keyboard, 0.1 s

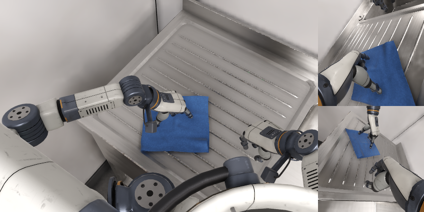R 209 762 303, 1 100 -1, -59 1 81, 14, tips 15 26 124, 15 67 126, 6 43 74, -10 40 66, -21 39 59. L 2 823 433, -1 100 -1, -95 -2 -30, 72, tips 15 12 123, 15 -105 124, 6 -43 74, -10 -40 66, -22 -39 59. Camera 846, -4 86 51, 100 5 0

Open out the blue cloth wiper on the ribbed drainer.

L> f2 x1
